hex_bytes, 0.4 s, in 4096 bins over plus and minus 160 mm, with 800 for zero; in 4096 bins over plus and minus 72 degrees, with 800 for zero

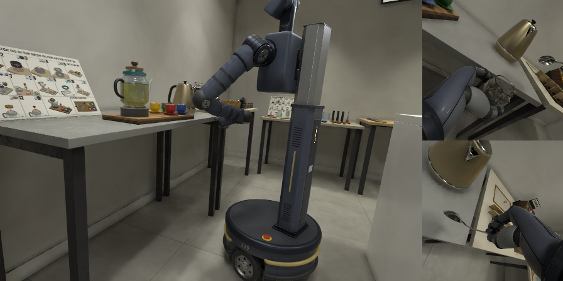R 88 -47 1674, 16 94 29, -80 -5 60, 0, tips 13 42 124, 23 52 124, 7 54 125, -10 43 56, -22 42 51. L 93 139 1467, 0 26 97, 100 -1 1, 56, tips 15 -11 125, 24 -82 125, 7 -83 126, -10 -43 56, -22 -41 51. Base. Camera 931, 1 19 98, 100 -7 0

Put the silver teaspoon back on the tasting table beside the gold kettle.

56D8C680882F79B9A4FFF800800800800800800800800800800800800800800800AFF8B08D7800800800925800800800800800800800800800800800800800800800800800800
